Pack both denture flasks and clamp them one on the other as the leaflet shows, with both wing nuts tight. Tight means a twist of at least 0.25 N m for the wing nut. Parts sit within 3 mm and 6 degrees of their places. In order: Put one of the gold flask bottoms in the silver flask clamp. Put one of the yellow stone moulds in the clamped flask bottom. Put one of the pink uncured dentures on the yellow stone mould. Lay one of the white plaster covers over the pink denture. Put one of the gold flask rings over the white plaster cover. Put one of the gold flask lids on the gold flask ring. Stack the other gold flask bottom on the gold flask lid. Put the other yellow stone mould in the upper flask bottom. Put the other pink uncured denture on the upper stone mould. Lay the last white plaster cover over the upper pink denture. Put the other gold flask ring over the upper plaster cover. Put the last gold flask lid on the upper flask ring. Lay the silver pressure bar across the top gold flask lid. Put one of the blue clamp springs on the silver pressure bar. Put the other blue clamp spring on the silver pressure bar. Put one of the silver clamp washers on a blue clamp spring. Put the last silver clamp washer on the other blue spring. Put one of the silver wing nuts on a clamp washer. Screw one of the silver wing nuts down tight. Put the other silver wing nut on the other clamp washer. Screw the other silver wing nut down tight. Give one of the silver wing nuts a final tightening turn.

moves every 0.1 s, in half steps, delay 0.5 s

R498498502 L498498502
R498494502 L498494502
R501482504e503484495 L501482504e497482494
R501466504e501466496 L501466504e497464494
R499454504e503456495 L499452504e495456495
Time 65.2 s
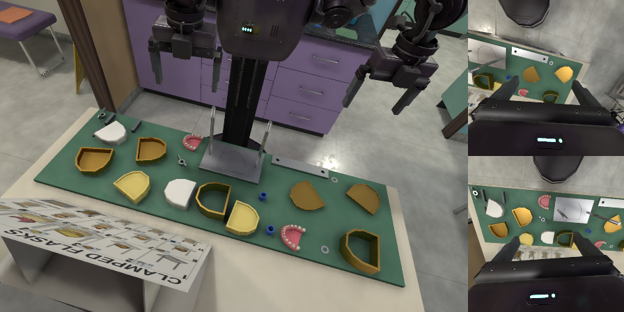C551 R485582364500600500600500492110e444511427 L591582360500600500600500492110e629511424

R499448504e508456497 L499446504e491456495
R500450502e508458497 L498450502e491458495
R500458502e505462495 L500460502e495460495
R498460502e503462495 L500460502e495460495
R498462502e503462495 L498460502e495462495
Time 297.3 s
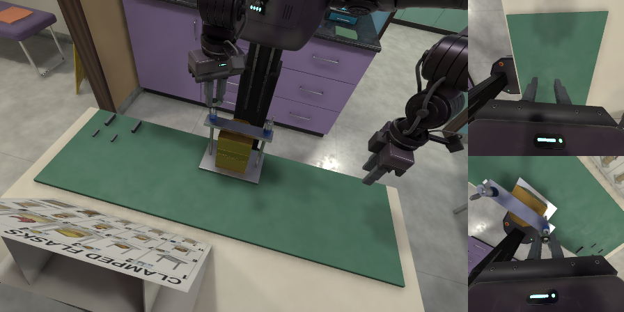C551 R500595368500600500412500452017e444503411 L597612333500600500465500406033e646522384

R499510502
R499510502
R499508502
R499506504
R499508502
R499508502
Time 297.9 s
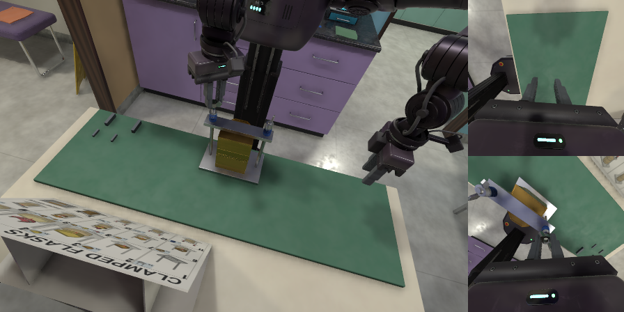C551 R500596367500600501412500452017e444503411 L597612333500600500465500406033e646522384

R497508503
R497508503
R497506503
R499498502
hold
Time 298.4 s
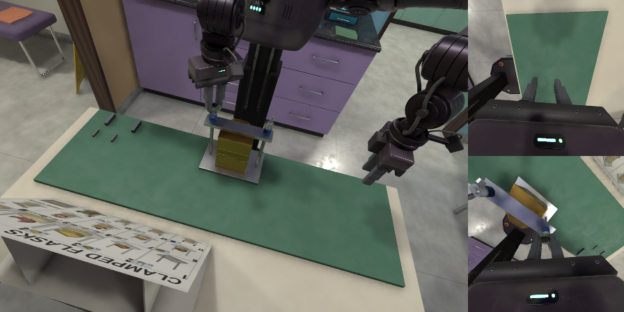C551 R500599367500600500412500452017e444504410 L597612333500600500465500406033e646522384

hold
hold
hold
R499498502500544500500
R499498502500590500500
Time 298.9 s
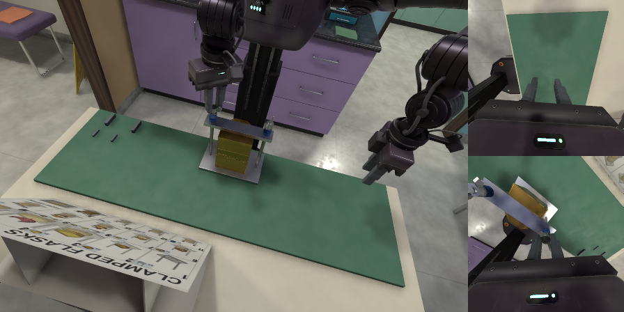C551 R501600368500600501412500452017e444505409 L597612333500600500465500406033e646522384

R499498502500602500500
R499498502500602500500e501502498
R499498502500604500500e506492501
R499498502500604500500
R499498502500604500500e504496499
R499498502500604500500
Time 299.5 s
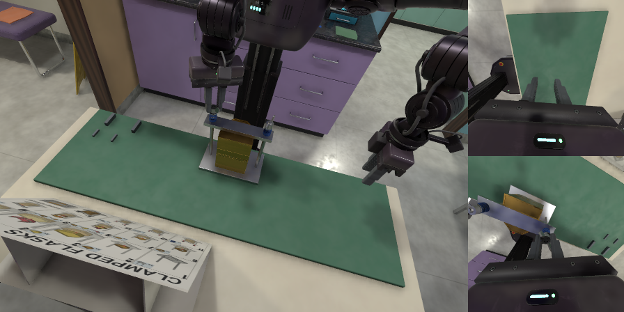C551 R501600368500600501401500484017e443507409 L597612333500600500465500406033e646522384

R499498502500604502500e505502495
R499498502500604500500e508492500
R499498502500604500500
R499498502500604500500e501506496
R499498502500604500500e506494499
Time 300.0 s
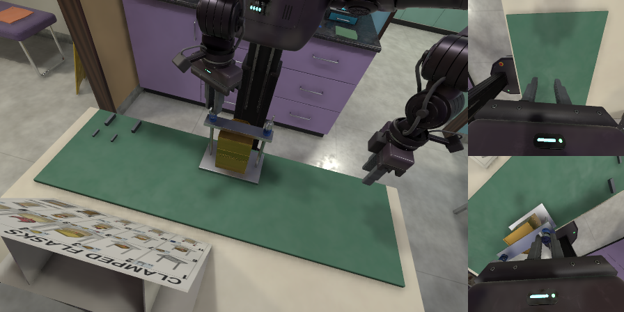C551 R501600368501600500433501574017e442508409 L597612333500600500465500406033e646522384

R499498502500604500500
R499498502500604500500e502498500
R499498502500598500500e508490500
R499498502500560500500
R499498502500520500500
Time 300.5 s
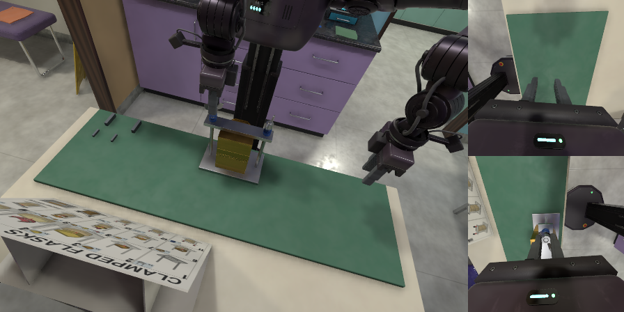C551 R501600367500600500527500596017e442508408 L597612333500600500465500406033e646522384

hold
hold
R499498502500500500540
R499498502500500500540
R499496502500500500540
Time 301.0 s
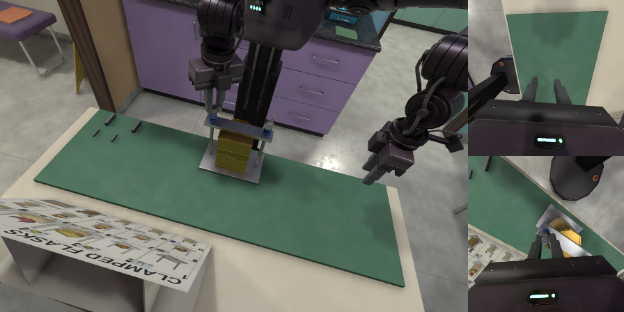C551 R501600367500600500590500543017e443507408 L597612333500600500465500406033e646522384

R499496502500500500540
R499496502500500500539
hold
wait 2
R497500503
R490494502
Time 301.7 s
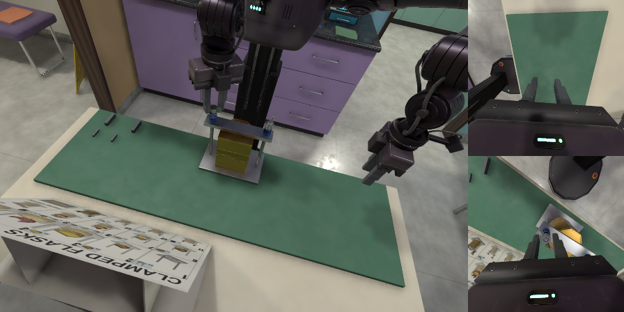C551 R501600367500600500591500541034e443507408 L597612333500600500465500406033e646522384

R484488504
R483486504
R484488500500498500500
R498492490500488500500
R513496476499476502500
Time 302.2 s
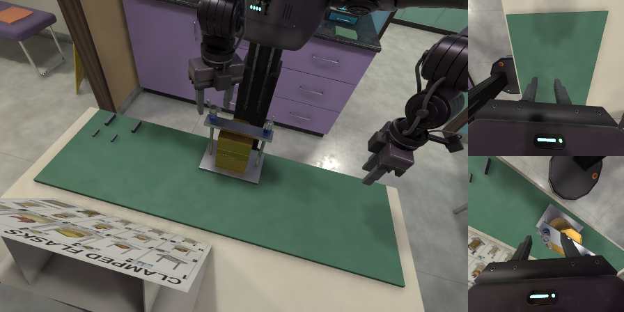C551 R501600367500600500591500541058e443507409 L597612333500600500465500406033e646522384

R507500453499466502500
R487500439500458500500e531494484
R463500458500454498500e509492502
R445498487498452499500
R454498523498452500500
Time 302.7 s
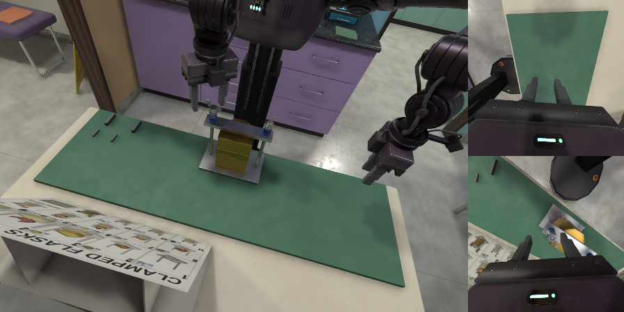C551 R498597366500600500589500545058e442506410 L596612334500600500465500406033e646522384

R478500553498452500500
R516500558500452500500
R553500547500452502500
R574500517500452502500e551484471
R579500485502452500500e567488461
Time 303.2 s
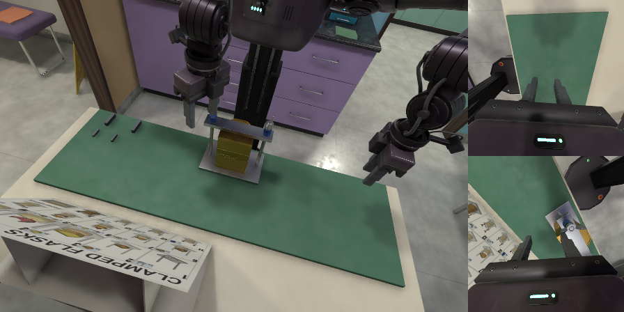C551 R493597355500600500564500577058e445504410 L597613333500600500465500406033e646523384

R558500457502454500500e563496462
R525500440500454500500e551500471
R487500448500454498500e526498490
R459500469500452498500
R450498504498452499500
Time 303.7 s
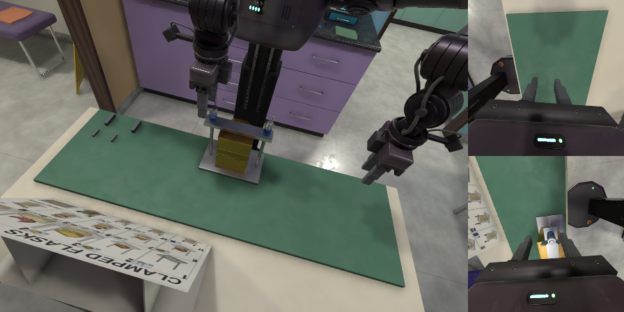C551 R499598365499600499523501597058e446500411 L596612334500600500465500406033e646522384

R456498539498454499500
R485500565498454500500
R516500574498452500500
R549498558500452500500e521482503
R569498531502452501500
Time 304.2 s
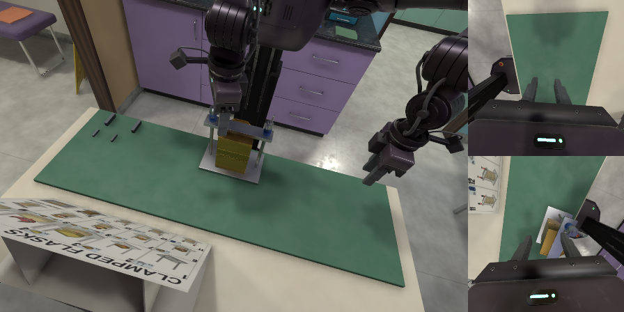C551 R504598353500600501477499597058e456499406 L597613333500600500465500406033e646523384

R569500496502452501500
R552500467500454500500
R517498453500454498500
R479498458500454498500
R451498483500452498500
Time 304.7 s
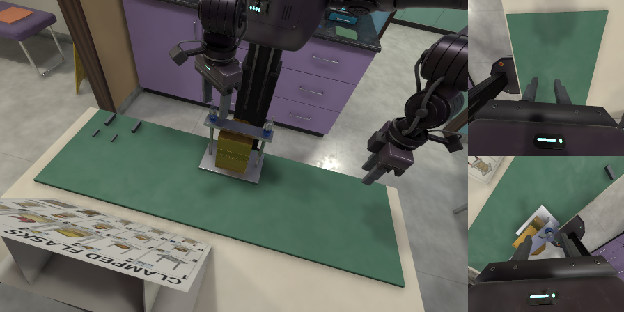C551 R504598367501600499437501577058e452494413 L596612334500600500465500406033e646523384

R438500515500452498500
R451500551498454499500
R471500575498454500500e460490532
R506500577500452502500
R538500565500452502500
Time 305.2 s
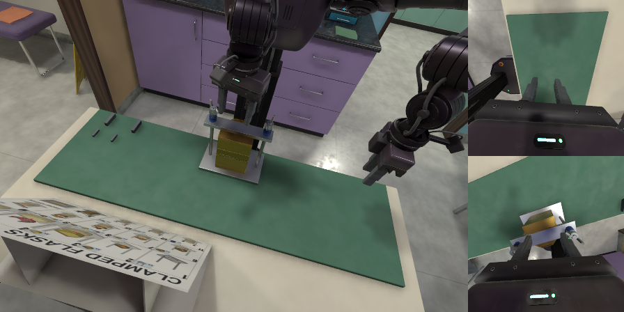C551 R513598359500600500409500541058e463493408 L597613333500600500465500406033e646522384

R557500531500454500500
R557502498502454500500
R536500469502452500500
R503500452500452500500
R465498459500454498500
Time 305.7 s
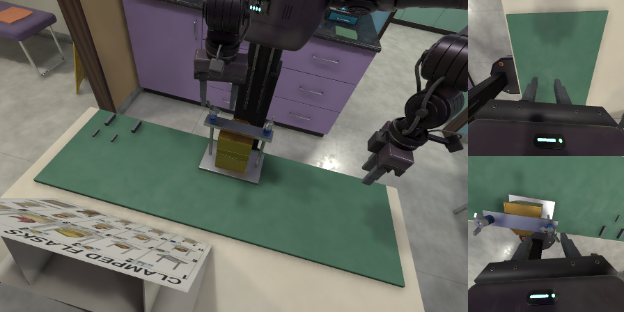C551 R504598371501600500400501496058e454490416 L596612333500600500465500406033e646522384

R434498483500454498500
R429498519500452498500e444506522
R438498550500454500500e423520523
R463500550498464500500e444520514
R490500535499476502500e478510503
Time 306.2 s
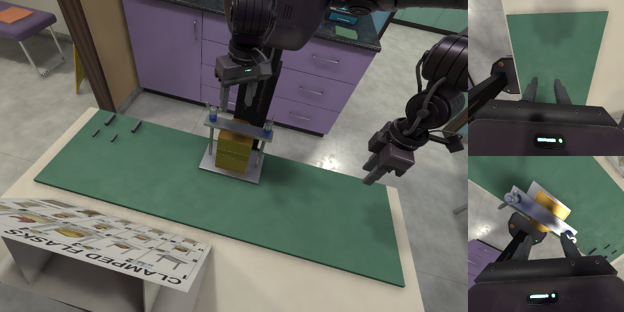C551 R514599369500600501412500452058e464489412 L597613333500600500465500406033e646522384

R504498517500488502500e501504496
Re505502497
hold
hold
R502502500500500500487
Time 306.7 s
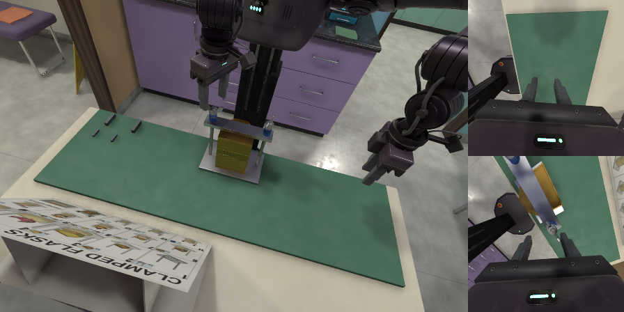C551 R499599374501600500440501420058e449491419 L596612333500600500465500406033e646522384

R504504491
R505508478
R505512468
R503512470
R502506481
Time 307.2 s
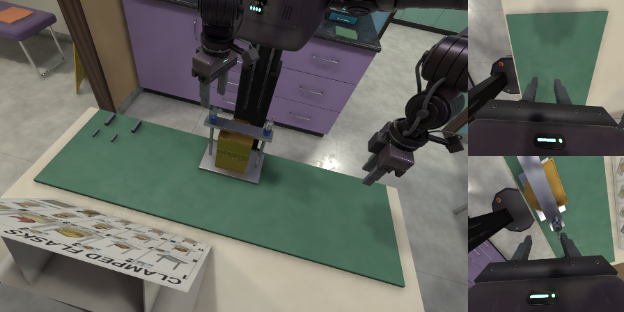C551 R500599375500600500445500417059e449491419 L597613333500600500465500406033e646523384

hold
R499498502
R499498502500500498461
hold
R499500502
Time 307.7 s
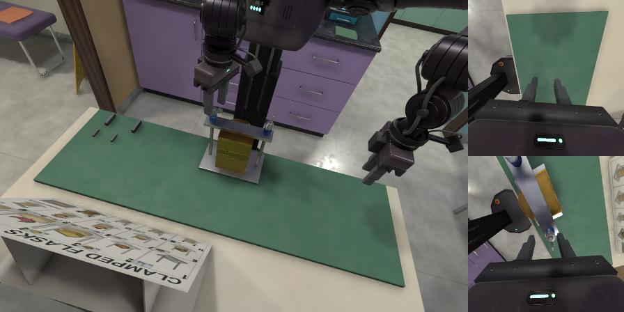C551 R501601369500600501445501417046e453493414 L597613333500600500465500406033e646523384

hold
R502500508500506500500
R502500508500542500500
R502500508502580500500
R502500510501594498500e487520489
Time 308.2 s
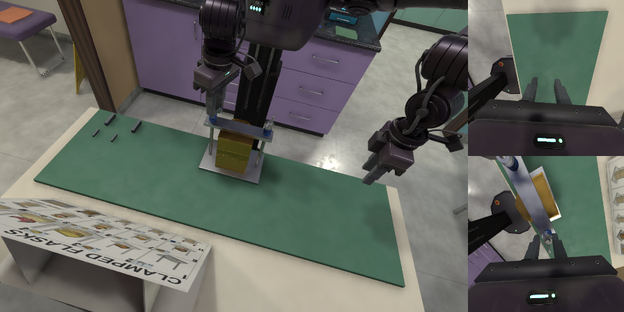C551 R501601367500600500444500417018e453493413 L597612333500600500465500406033e646523384

R502500510501598498500e489518490
R503500512502600500500
R505500511502598500500
R505500511501598498500
R507500511501598498500e489522488
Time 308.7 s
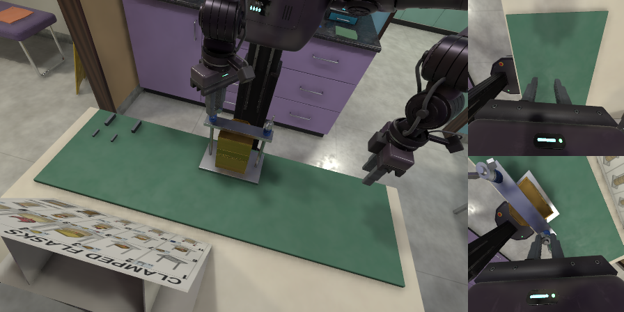C551 R501601367500600500421500438017e451495412 L597613333500600500465500406033e646523384

R507500513501598498500e493520489
R509498512501600498500e491522490
R509498510501600498500e491524488
R509498510501594498500e493522489
R511498510501566498500e496516491
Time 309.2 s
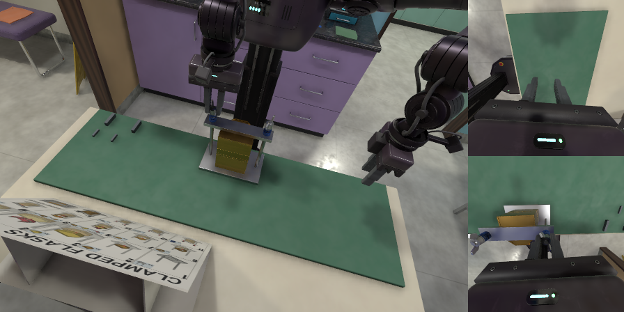C551 R501601367500600499404500527017e447501411 L596613333500600500465500406033e646523385

R510498508501538498500e499508494
R510498508501526498500e499508494
R510498508501522498500e497510495
R510498508501522496500e497508497
R510498508501522496500
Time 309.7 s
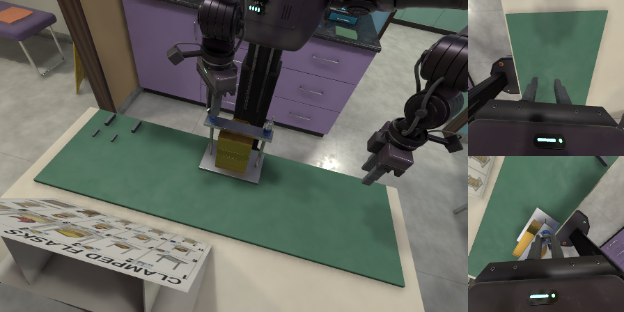C551 R500602367499600499463501593017e444505409 L596612333500600500465500406033e646523385

R508498506500520498500
R508498506500518498500
R508498506501518498500
R508498506501518498500
R508498506500516498500
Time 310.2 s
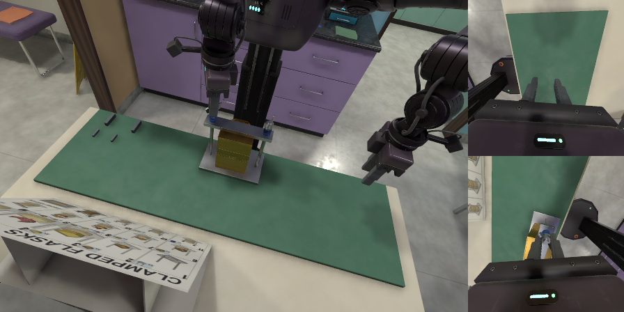C551 R501602367499600499489501599017e444507408 L596612333500600500465500406033e646522385

R508498506500516498500
R508498506500518498500
R508498506500518498500
R508498506500516498500
R508498506500516498500
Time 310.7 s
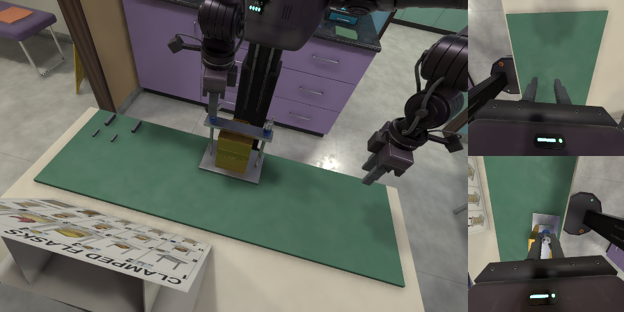C551 R501602367499600499505501600017e443508408 L596612333500600500465500406033e646522384

R508498506500516498500
R508498506500516498500
R508498506500516498500
R508498506500516498500
R508498506500516498500e504496499
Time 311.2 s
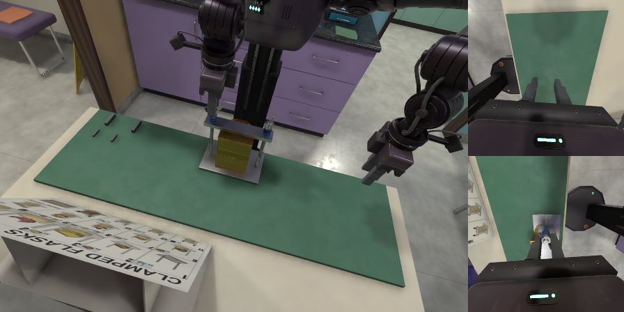C551 R501602367499600499519501598018e443509407 L596612333500600500465500406033e646522384

R501498504500494500500e501500498
hold
hold
hold
hold
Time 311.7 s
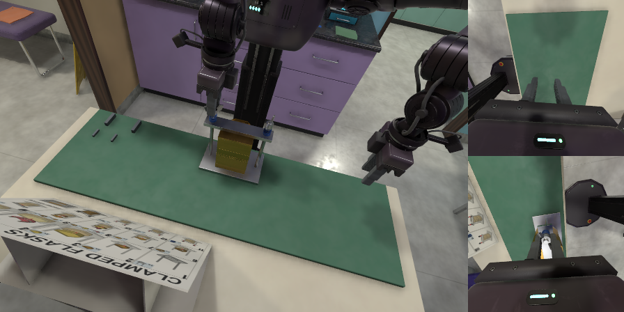C551 R501602367499600499532501595018e443510407 L596612333500600500465500406033e646522384

R503498503500508500500e506492501
R503498503500516500500e511484503
R503498503498514499500
hold
hold
R501498504500502500524
